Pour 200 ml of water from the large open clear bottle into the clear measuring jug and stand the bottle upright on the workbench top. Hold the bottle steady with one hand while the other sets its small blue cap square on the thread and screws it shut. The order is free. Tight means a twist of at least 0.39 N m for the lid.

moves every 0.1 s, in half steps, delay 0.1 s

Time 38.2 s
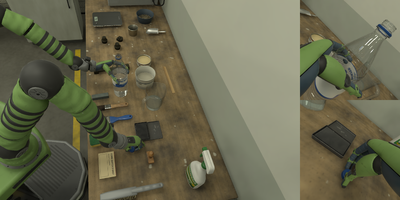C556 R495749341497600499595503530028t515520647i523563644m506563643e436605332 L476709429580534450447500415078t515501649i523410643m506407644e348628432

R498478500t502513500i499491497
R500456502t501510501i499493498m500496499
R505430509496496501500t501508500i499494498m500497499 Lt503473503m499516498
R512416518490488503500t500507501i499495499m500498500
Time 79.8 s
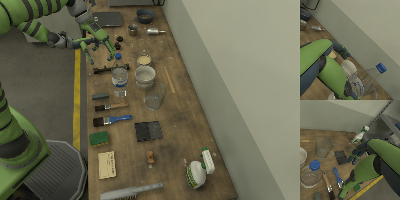C556 R457656417500600500583500444080t515494644i523589643m506588643e386591348 L448687446580534451447500415118t516528641i523389644m506389644e317611440

done
